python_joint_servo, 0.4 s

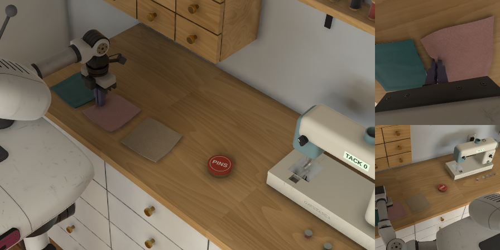R joints -82 96 86 89 84 94 172, 686 339 15, 0 0 -100, 2 -100 0, 4. Torso joints 547. Camera -275 -876 1297, 56 49 -67, 68 -73 3
arm.servo_j([-1.430, 1.670, 1.494, 1.548, 1.475, 1.648, 2.999])
arm.gripper.move(0.004)
torso.move(0.547)

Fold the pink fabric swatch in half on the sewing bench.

arm.servo_j([-1.420, 1.711, 1.457, 1.579, 1.434, 1.683, 2.949])
arm.gripper.move(0.000)
